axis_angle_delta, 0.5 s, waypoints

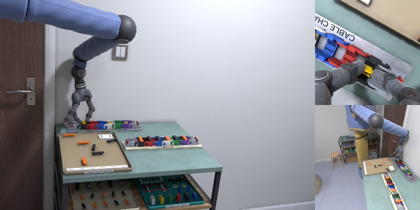R 725 -148 60, 9 -13 -99, -96 26 -12, 66, tips 0 -16 176, 15 126 155, -15 18 179. Base. Camera -618 -1371 717, 83 48 -29, 52 -85 10

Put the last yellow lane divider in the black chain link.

position: 0.0 0.3 -0.8; rotation: -0.14 0.91 -0.39 2.3; gripper: 5.1; thumb: 0.0 0.8 -0.3; index: 0.0 0.0 0.0; middle: 0.0 -1.1 -0.4
base: 0.0 0.0 0.0
